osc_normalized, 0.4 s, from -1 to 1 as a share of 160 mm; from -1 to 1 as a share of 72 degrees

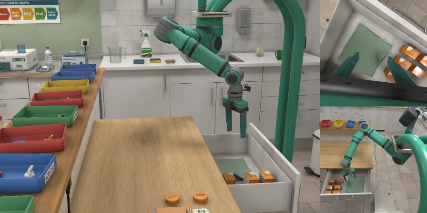R 23 494 883, -9 -4 -99, -39 92 0, 89. Camera 502 2066 1507, -7 -95 -29, -100 8 -1

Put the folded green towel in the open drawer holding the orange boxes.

[0.138, 0.180, -0.469, 0.005, -0.008, -0.167, 0.43]
